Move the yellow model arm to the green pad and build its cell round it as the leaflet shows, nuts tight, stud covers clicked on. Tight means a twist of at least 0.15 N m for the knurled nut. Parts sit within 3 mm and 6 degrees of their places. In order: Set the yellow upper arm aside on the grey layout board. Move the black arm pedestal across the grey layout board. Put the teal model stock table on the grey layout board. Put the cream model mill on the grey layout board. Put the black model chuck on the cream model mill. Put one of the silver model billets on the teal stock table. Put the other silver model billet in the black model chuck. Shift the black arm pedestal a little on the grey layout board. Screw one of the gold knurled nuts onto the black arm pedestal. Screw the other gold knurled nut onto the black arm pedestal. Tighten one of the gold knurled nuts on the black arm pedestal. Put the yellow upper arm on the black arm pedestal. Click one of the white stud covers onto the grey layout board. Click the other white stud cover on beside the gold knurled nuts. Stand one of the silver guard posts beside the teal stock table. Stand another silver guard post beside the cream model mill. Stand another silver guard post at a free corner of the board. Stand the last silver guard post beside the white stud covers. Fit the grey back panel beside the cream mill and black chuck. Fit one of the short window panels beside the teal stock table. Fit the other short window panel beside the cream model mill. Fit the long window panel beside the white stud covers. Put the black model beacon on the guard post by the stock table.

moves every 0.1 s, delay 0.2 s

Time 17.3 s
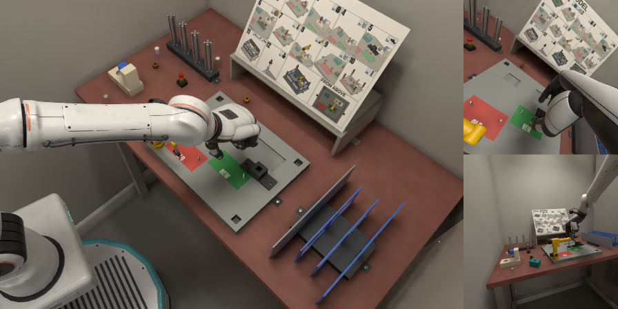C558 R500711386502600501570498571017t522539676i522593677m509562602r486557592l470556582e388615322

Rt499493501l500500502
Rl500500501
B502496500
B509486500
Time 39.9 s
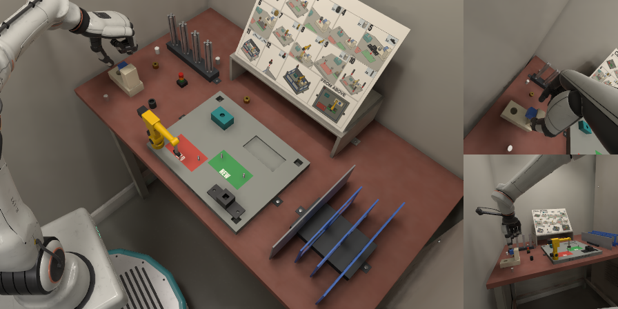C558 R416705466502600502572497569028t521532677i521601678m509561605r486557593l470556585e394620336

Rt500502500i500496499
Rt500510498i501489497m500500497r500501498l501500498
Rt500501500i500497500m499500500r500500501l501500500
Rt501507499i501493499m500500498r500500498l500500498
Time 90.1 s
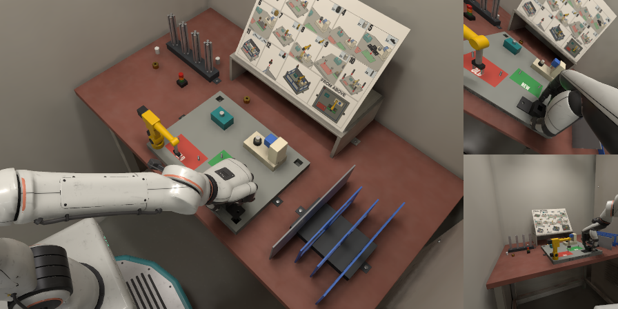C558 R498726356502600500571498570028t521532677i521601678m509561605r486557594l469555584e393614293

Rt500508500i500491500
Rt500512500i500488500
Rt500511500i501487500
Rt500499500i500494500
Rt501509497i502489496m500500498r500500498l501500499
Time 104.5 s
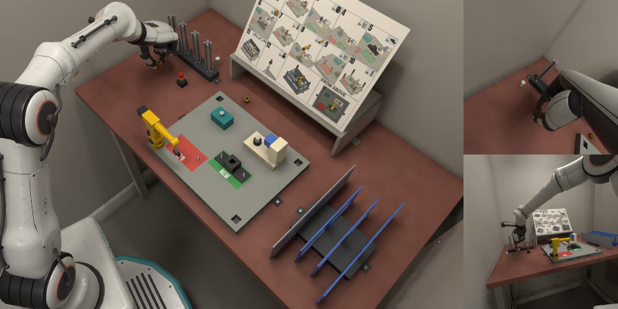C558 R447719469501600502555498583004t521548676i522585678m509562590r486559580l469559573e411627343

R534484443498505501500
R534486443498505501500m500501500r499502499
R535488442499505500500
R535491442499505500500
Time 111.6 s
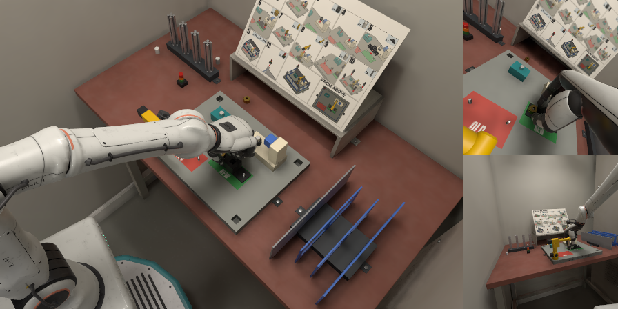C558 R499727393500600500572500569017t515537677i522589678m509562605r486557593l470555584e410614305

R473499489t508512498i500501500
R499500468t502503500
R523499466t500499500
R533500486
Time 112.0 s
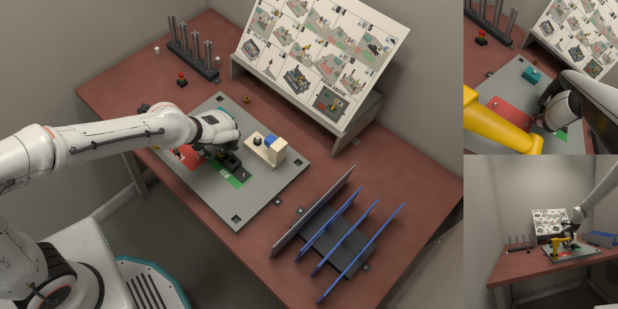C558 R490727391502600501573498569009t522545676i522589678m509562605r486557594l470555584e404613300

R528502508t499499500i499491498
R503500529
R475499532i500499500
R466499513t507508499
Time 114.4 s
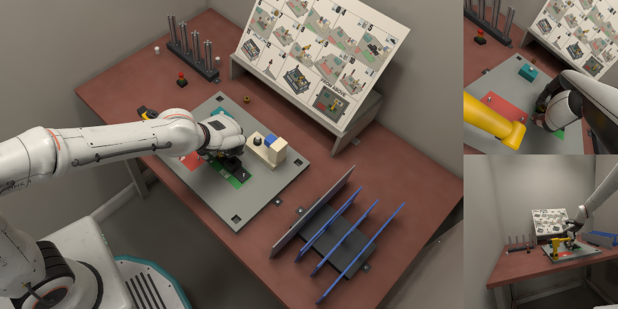C558 R495727392500600501570499571008t522543677i525582677m509562605r486557594l470555584e408614304

R470499512t500510498i499502500
R473499488t501510498i500500499
R499499468t500502500i500499500
R523499465
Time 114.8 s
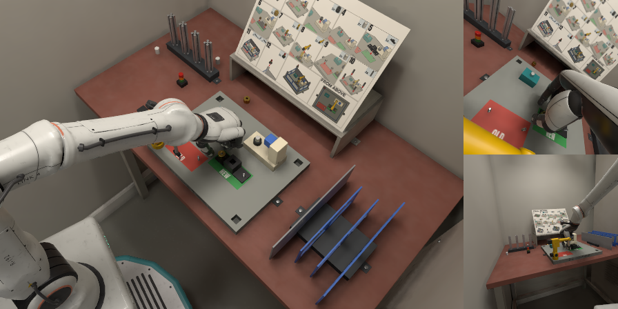C558 R489726392502600501572498569009t521545676i522589678m509562605r486557594l470555584e405614301

R534501486t500499501i499499500
R528502508t500499500i499490498
R502500530i500497499
R476499533
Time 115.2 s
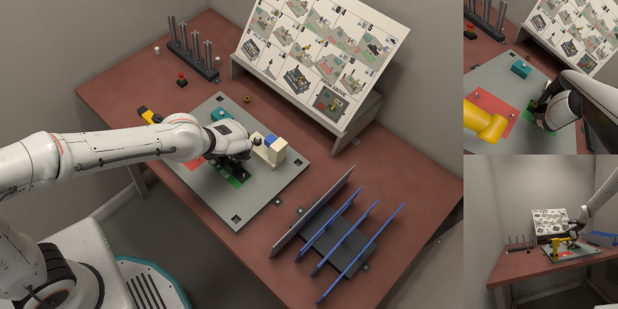C558 R500726391501600501572499569013t519541677i522589678m509562605r486557594l470555584e409614303

R466499513t508506500
R474499488t508511499
R499499468t502502500
R523499466
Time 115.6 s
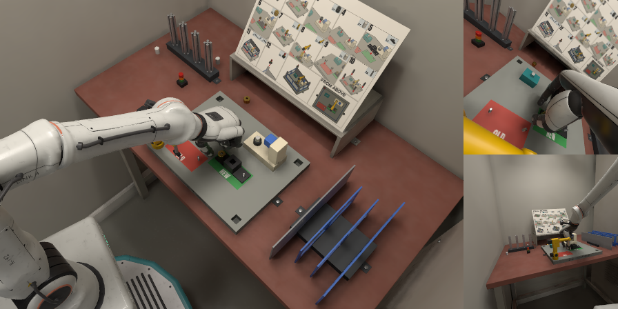C558 R489726394502600500572498569010t522544677i522589678m509562605r486557594l470555584e405614301

R534500487t499499500i499500500
R528502508i499490498
R502500529
R475499532i500499500
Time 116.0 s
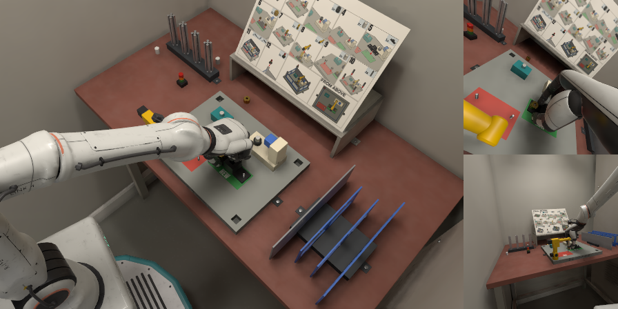C558 R500726391501600501572499569013t519541677i522589678m509562605r486557594l470555584e409614303

R465500513
R473499489t508511498
R499499468t501502499
R524499466
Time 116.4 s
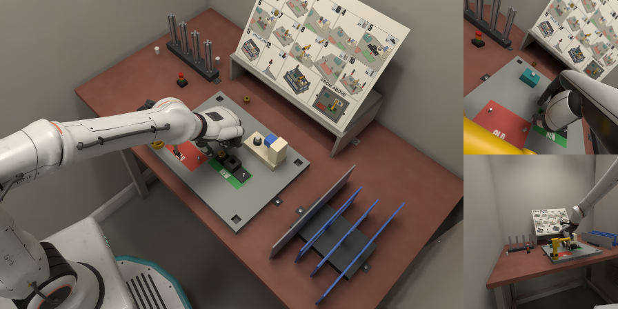C558 R489726394502600500572499569011t522544677i522589678m509562605r486557594l470555584e405614301

R533500487
R527502508i499491498
R502500529i500497499
R477500533i500499500
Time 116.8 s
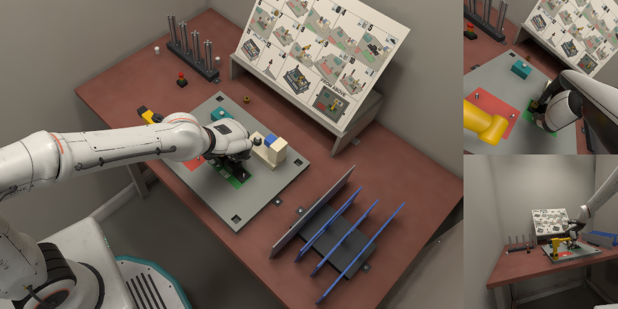C558 R500726391501600501572499569013t519541676i522589678m509562605r486557594l470555584e408614303

R466500514
R473498488t509511499i500501500
R498499468t502502500
R524499466
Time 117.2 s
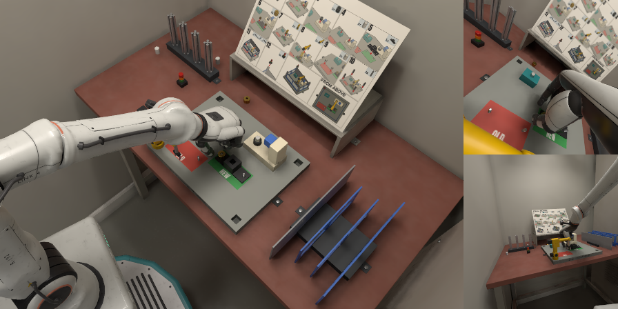C558 R489726394502600500572499569010t522544676i522589678m509562605r486557594l470555584e405614301

R534501487t499499500i499500500
R532502505
R502500528i499496499
R475499532i500499500
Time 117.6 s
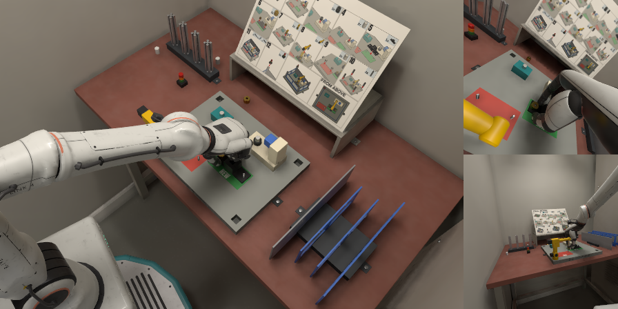C558 R500727391501600501572499569014t520541677i522590678m509562605r486557594l470555584e409614303

R466499514
R472498490t511511499
R495499475t502503500
R516500475501499501500
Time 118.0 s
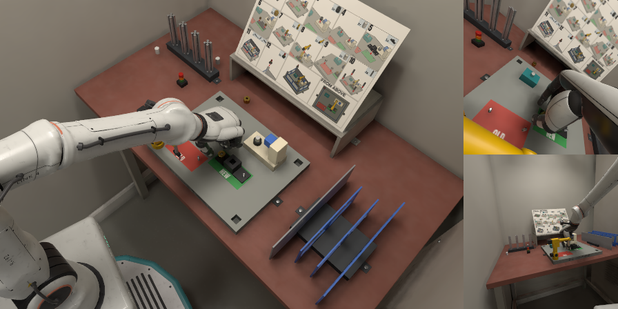C558 R488726393502600500572498569010t522544676i522589678m509562605r486557594l470555584e405614301

R520501490500493501500t499499501
R516502499499488500500t499499500
R507501504499485501500i499495499
R502500502500484500500i499497499
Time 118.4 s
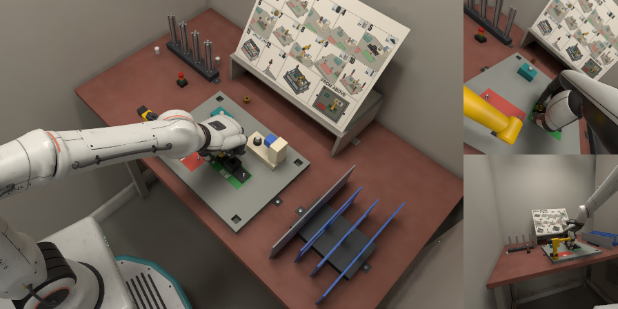C558 R494727390501600501565499576011t522544677i522591679m509562605r486557594l470555584e407614302

R501499501501484500500i499499500
R500498500501487500500
R500498500501490500500i500501500
hold
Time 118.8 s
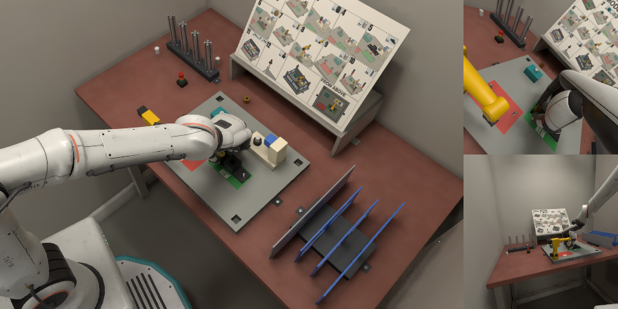C558 R495727391501600501546499589011t522544676i522589678m509562605r486557594l470555584e410614304

hold
hold
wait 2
R500500499
hold
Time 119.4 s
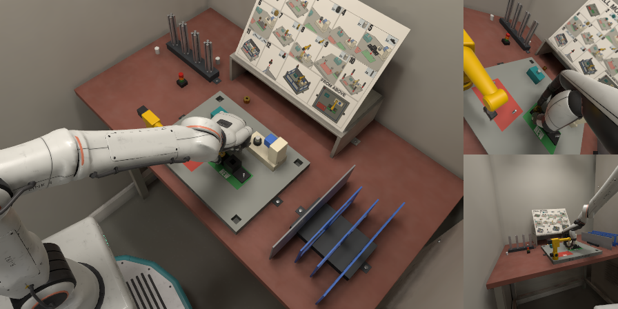C558 R495727391501600501543498590011t522544676i522589678m509562605r486557594l470555584e411614304

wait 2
R500499499t499504500i500495500
R500499498
Rt500504500
Rt500501500i500499500
Rt501510497i502489496m500500498r500500498l500501499
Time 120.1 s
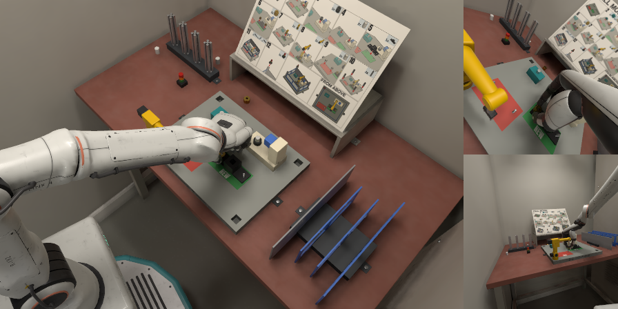C558 R495727391501600501543498590007t521546677i522586679m509562605r486557594l470555584e411614304

Rt502520493i504479492m500499495r500500496l500500496
Rt503527490i505472489l501501496
R500499499m500500495r500500496l502501496
Rt502526491m500500495r500500496l502501497
R500499499500500501500r500500496l501501497
R499500499500504501500m499500496r499500496l501501497
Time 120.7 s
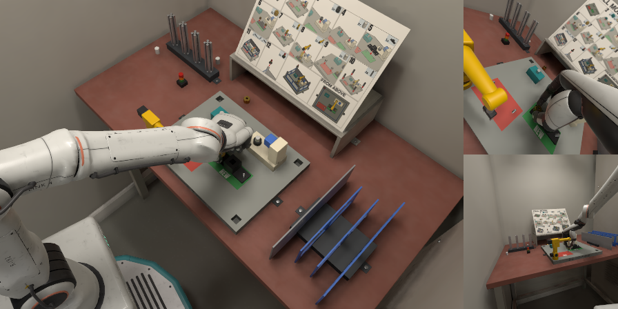C558 R495727391501600502543498590004t522548676i523585678m510562599r486557588l469557579e411614304

R499500499499508500500m499500496r499501496l501501497
R499500499499511500500
R500500498499514500500m500500496r500501496l501501497
R500499498499515500500m500500496l501501497
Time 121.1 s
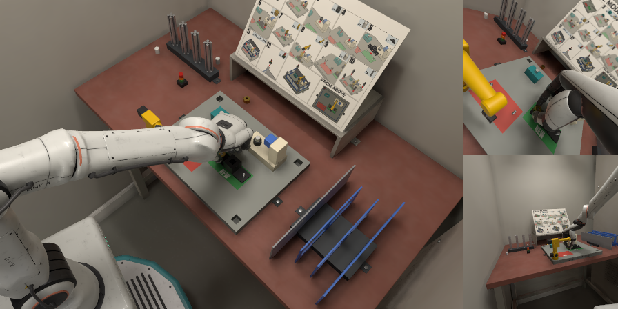C558 R495727391501600501553498585004t520548676i523585678m509563595r486557584l468558576e409614303

R500499499499514500500
R500499499499514500500t507525491m500501496r499502498l501501498
R500499499500514500500
R500499499500511499500
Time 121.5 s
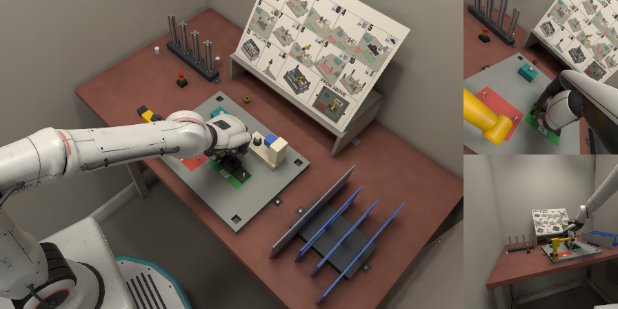C558 R495727391501600501568499573004t518549676i525584678m510563592r487557581l467559573e407614302

Rt510526491r499502499
R501499498499502500500
hold
hold
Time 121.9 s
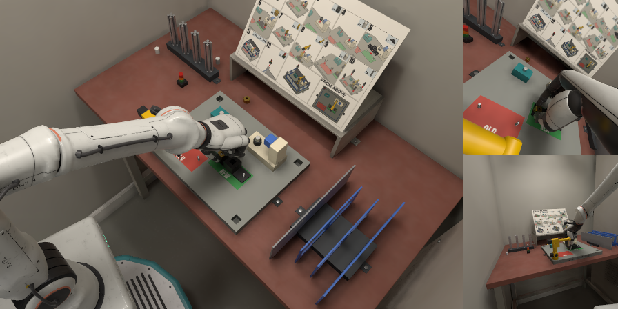C558 R495727391502600501576498564004t517548676i524584678m509564589r486559580l467560572e407614302

Rt512526491r499502500
hold
R500499498500503500500
R501499498500507500500
R501499498500509500500t513527491i502475490
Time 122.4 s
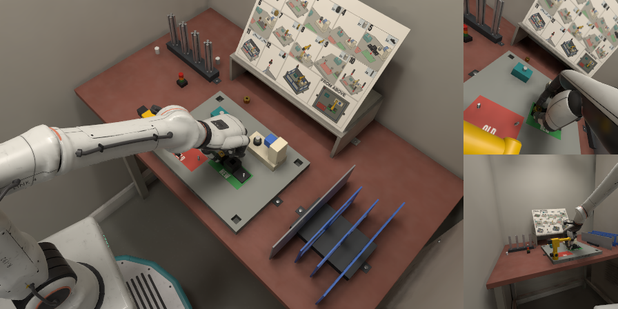C558 R495727391501600501577499564004t518548676i525584678m510564589r486560579l467560572e406614302

R501499498500510500500
R500499498500508500500
hold
hold
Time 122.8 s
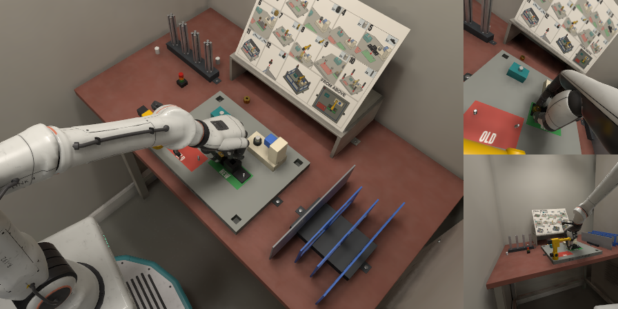C558 R496727390502600501584498554004t520548676i523583678m510564589r486561579l466560572e406614302

hold
Rt506514496i501488496l501500500
R499499501t500499500i500499500r500499500l500500501
Ri500501500r500499500l501500500
R499498500t501499500i500502500r501500500l501500500
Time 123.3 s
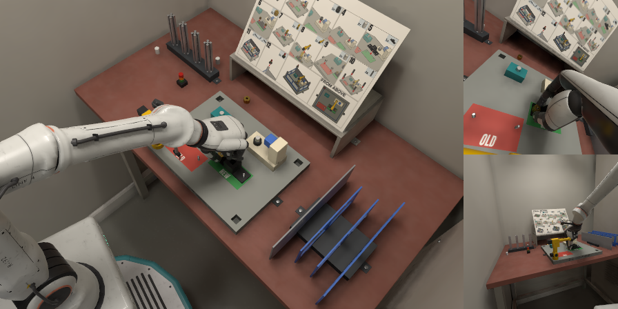C558 R496727390502600501585498553005t520548676i523584678m510564589r486561579l466559572e406614302

Rt501499500i500502500r500501500l500500499
Rt501498500i500502500
R500498499t501493500i499507500m500498504r499500504l501498503
R500495499t502494500m500499505r500498505l501499504
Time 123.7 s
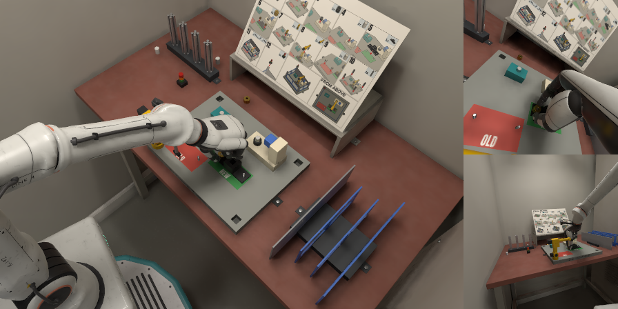C558 R496726391502600501585498553009t519545676i523587678m509564589r486561579l466559572e406614302

R500484500500502500500m500498511r500497510l502498505
R502473504501504501500t501499500m500500507r500499506l502498508
R507467520502512501500i499500500r500501505
R513468537504521502500m499500503r500500503l501501504
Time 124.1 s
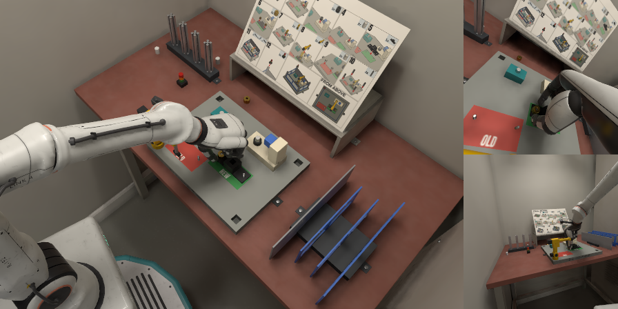C558 R496722391502600501586498551017t521539676i522594678m509562597r486558587l468557577e404614301

R517476550505527502500m499500503r500500503l501500502
R518485554506530502500l501500502
R517496554507532501500m500500503r500499502
R516503552507531499500m500500503l501499501
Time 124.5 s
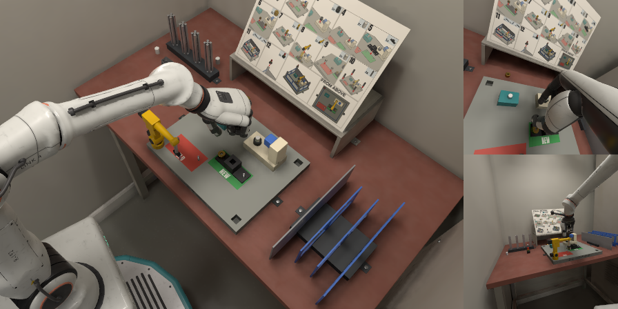C558 R502709411499600509599499515017t521539676i521594678m509562602r486559592l469556583e413616314

R515511550507530498500m500500503
R514517548506528497500r500499501
R513522544506525497500
R511526539505521497500
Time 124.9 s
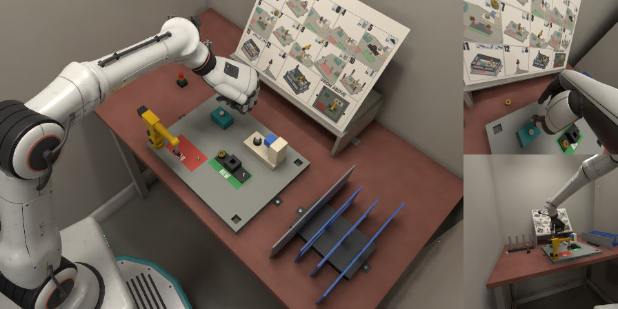C558 R509712430505598517597499474017t521539676i521594678m509561604r486558593l470555584e424627339

R507526526503514498500
R503523512502507498500
R501514503502503499500
hold
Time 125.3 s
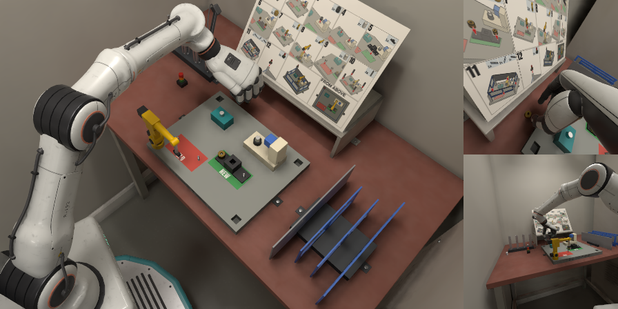C558 R513724445514597520585498448017t521539676i521594678m509561605r486557594l470555584e429641355

hold
hold
hold
hold
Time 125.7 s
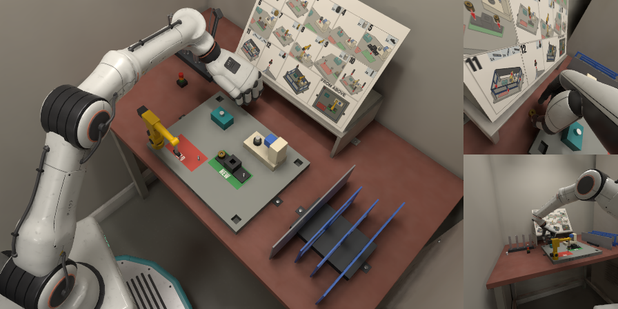C558 R513726446514597520585499447017t521539676i521594678m509561605r486557594l470555584e429641355

hold
R500499498
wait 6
R500507502501500500500
R501515505502500500500
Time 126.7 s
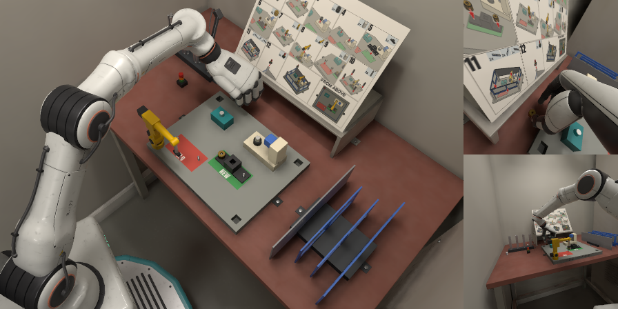C558 R514726446514597520585499447017t521539676i521594678m509561605r486557594l470555584e429641355

R501519504
R501515501
R500508499
hold
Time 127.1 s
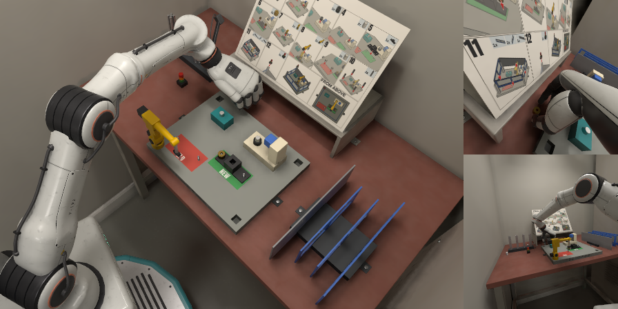C558 R514733448514597522585500447017t521539676i521594678m509561605r486557594l470555584e430644357

hold
hold
Rt500502500i500497500
Rt501508500i501491500
Rt500511500i501488500
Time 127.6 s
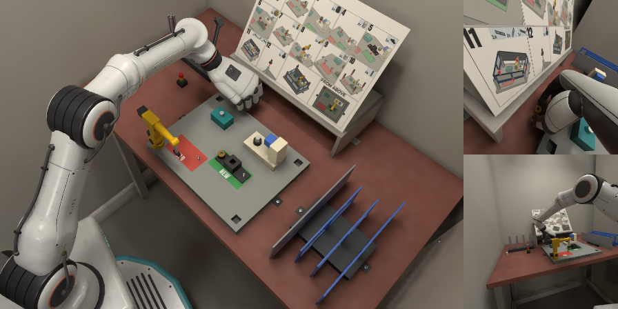C558 R514733448514597522585500447016t521540676i522593678m509561605r486557594l470555584e430644357

Rt500511500i500492500
Rt500499500i500497500
Rt501503498i501493497m500500499r500500499
Rt501509496i502487495m500500496r500500496l500501497
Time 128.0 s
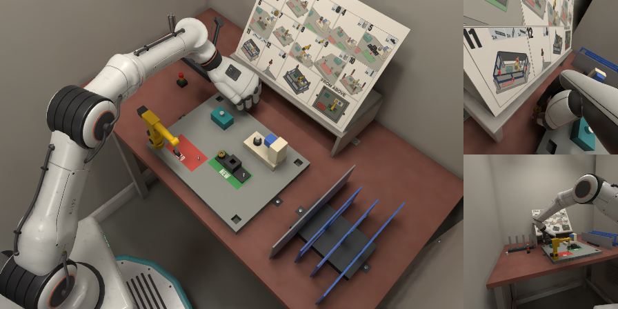C558 R514733448514597522585500447006t521547677i522586679m509562605r486557594l470555584e430644357

Rt502516495i503484494m500500495l501500496
Ri502487496m500500495r500500496l501501496
Rm500500495r500500496l501501496
Rm500500496r500500496
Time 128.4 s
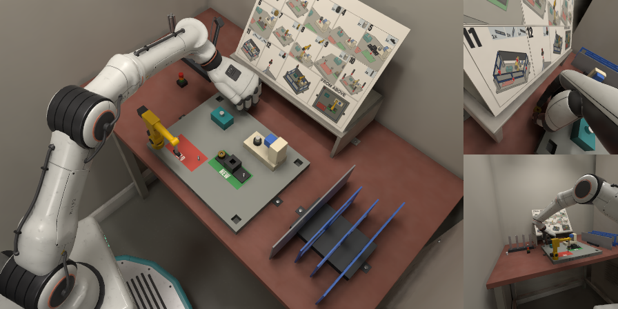C558 R514734448514597522585500447005t522546676i523583678m509562600r486557589l470556580e430644357

Rm500500496r500501496l500501497
R500497498501499499500t501515496i502486495m500500496r499501496l500501497
R499488496501498499500
R499479492500496500500m500500496r499501496l500501497
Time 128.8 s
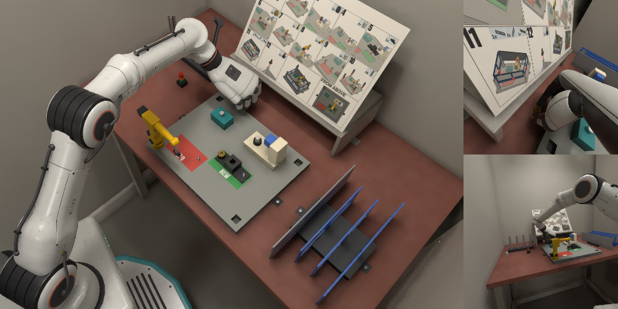C558 R514733447514596523586499448005t522547676i522583678m509562595r486558584l470558576e430643357

R499473477500492500500m500500496l500501497
R499473461500487501500
R498475451500484501500m500501497r500502498l500501498
R498480448500482500500
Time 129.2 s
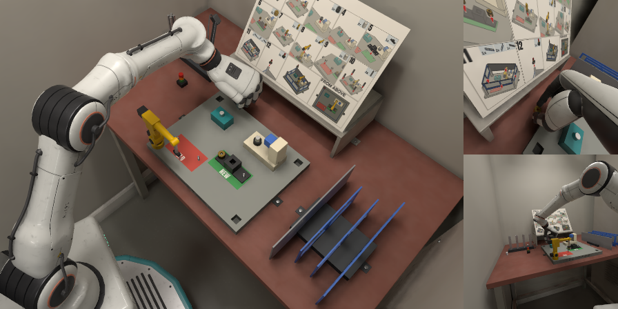C558 R514724439512596524591499459005t521546676i522583678m509562591r486558581l469559573e427632345

R498483445500479500500
R498482443500477501500
R499482443500477500500
R499485452500481500500
